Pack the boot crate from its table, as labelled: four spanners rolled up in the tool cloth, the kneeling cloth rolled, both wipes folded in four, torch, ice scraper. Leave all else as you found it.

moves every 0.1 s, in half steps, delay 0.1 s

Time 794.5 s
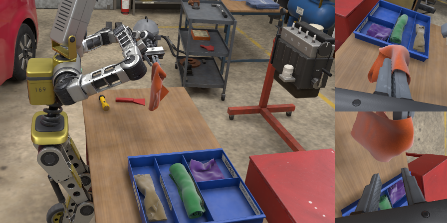C529 R488685683558580514578441518036e476653608 L502694701534551421408501460003e424684782

R502480460502500494504 L496488505506500502500
R501480458502500494500e486484455 L497488508506500502500
R502484460500500493500e479476450 L496486509508500503500
R507502453502494494500e486498438 L495482506511498505500
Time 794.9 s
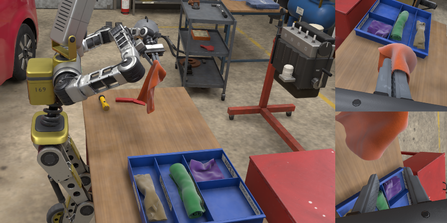C529 R488681675562577515575436517040e474651599 L502692703533555423408500461003e425682781

R513524448501486496500e494528424 L495482504512498507500
R516536445502482497500 L494480501514498508500
R516538445502480497500 L493480502517498507500
R513538445501480496500 L492478504517498507500
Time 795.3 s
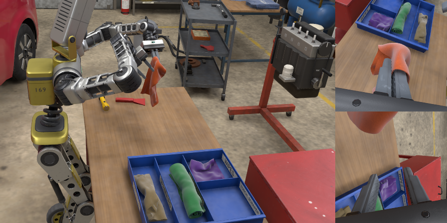C529 R491686664563575522571434524040e471655584 L500688703531564430409500460003e426677780

R513540445501482496500 L492478507515498506500
R515540446502482497500 L492478507515498506500
R515540446502482497500 L492480507515498506500
R516538447501482496500 L492480504514498508500
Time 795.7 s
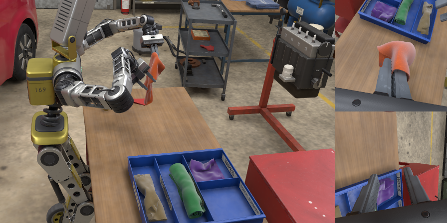C529 R494694652561572532565431532040e465667566 L499683705529573438409501458003e428670777

R516534452501482496500 L494480505514498508500
R510520470 L496486505509498504500
hold
R500500500
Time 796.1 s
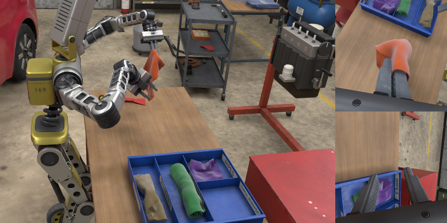C529 R496700643560571538560429538040e455676553 L498680705527579445410501457003e429665775

R502500501500500500500
R500500500
hold
L500500500
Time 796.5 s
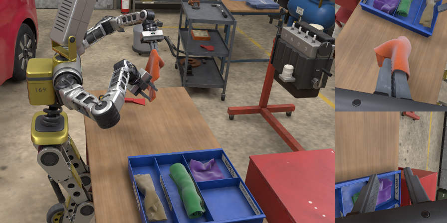C529 R496700644559571538560429538040e455676553 L498680706527579445410500457003e429665775

R500500500
hold
hold
R498510506505500506500
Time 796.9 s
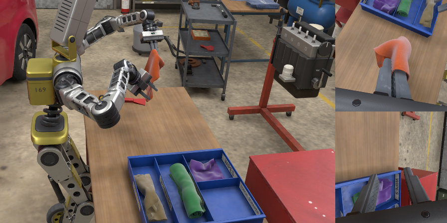C529 R496700644559571538560429538040e455676553 L498680706527579445410500457003e429665775

R498524516513502517500
R497534520519504524500
R495536524521506525500
R495534524521506525500
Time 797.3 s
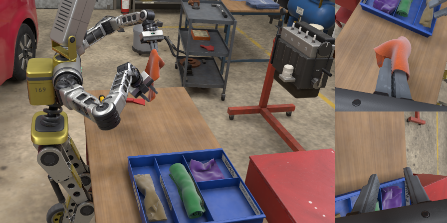C529 R496705647551573545569434530040e455678553 L498680706527579445410500457003e429665775

R495534524521504525500
R497534525521504525500
R497536525521504525500
R497534525521504525500
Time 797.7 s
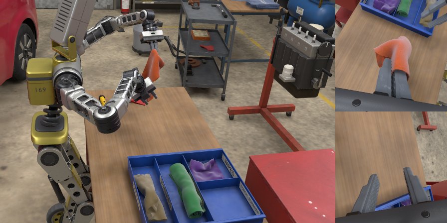C529 R495712652539574555581444517040e456682553 L498680706527579445410500457003e429665775

R495534524521504525500
R495532524521504523500
R495532524521504523500
R496532522521504525500
